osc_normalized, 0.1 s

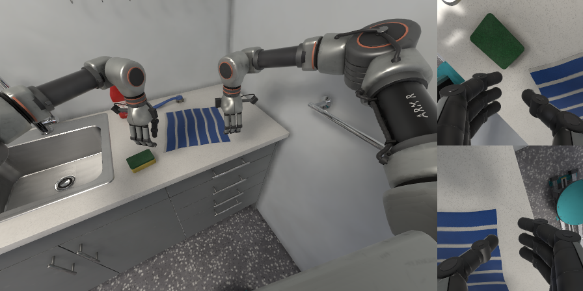R 636 -212 248, -1 0 -100, -100 7 1, 26, tips 0 -25 145, 23 19 146, 0 19 146, -23 19 146. L 640 91 258, -1 0 -100, 88 -48 -1, 27, tips 0 25 145, 23 -19 147, 0 -19 147, -23 -19 147. Base. Camera 128 -22 683, 68 -19 -71, -27 -96 0

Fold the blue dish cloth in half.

[0.022, 0.006, -0.030, 0.000, 0.000, 0.000, 0.72, 0.000, 0.043, -0.014, 0.000, -0.023, -0.009, 0.000, -0.023, -0.009, 0.000, -0.023, -0.009, 0.034, -0.015, -0.032, -0.007, -0.008, 0.087, 0.71, 0.000, -0.034, -0.009, 0.000, 0.023, -0.009, 0.000, 0.023, -0.009, 0.000, 0.023, -0.009, 0.000, 0.000, 0.000]
